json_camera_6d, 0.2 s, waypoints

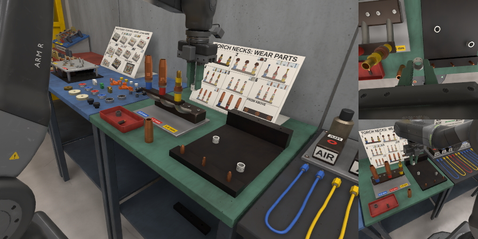R 45 -107 666, -5 89 45, 71 34 -61, 20. Base. Camera 390, 5 -89 -45
{"arm": {"position": [0.045, -0.107, 0.666], "rotation": [0.699, -0.290, 0.654, 0.714, 0.344, -0.611], "gripper": 0.020}, "base": [0.000, 0.000, 0.000]}

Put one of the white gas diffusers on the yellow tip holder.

{"arm": {"position": [0.034, -0.159, 0.661], "rotation": [0.699, -0.288, 0.655, 0.713, 0.345, -0.610], "gripper": 0.010}, "base": [0.000, 0.000, 0.000]}
